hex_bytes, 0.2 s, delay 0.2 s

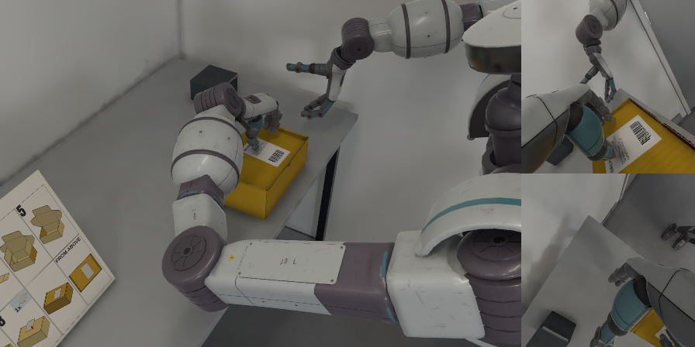R 152 861 1397, -82 45 36, 40 89 -21, 119, tips 21 -14 152, 30 128 154, 6 130 155. L 45 879 1196, 13 95 28, -59 30 -75, 47, tips 22 -19 155, 30 -86 155, 6 -86 155. Base. Camera 1810, 3 65 76, 100 -4 0

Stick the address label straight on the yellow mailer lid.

80080080080080080000080080080080080080080080080084F789820800800800B087F47D57F5800800800800800800800800800
